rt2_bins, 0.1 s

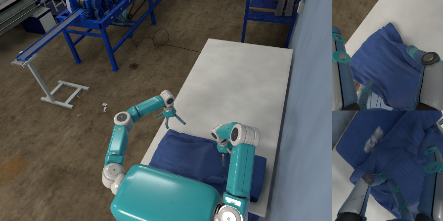R 458 -181 164, 0 -29 -96, 2 96 -29, 3, tips 0 -8 123, 84 0 117, 0 8 123, -90 0 114. L 581 217 197, 0 0 -100, 100 -2 0, 92, tips 0 53 124, 95 0 109, 0 -52 123, -95 0 109. Base. Camera -335 -261 1425, 59 32 -74, 37 -92 -11

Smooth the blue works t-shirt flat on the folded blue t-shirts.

0 128 125 116 133 127 128 248 128 128 128 128 128 128 128 128 128 128 128 128 128 128 128 128 128 128 69 128 128 128 128 128 128 128 128 128 128 128 128 128 128 128
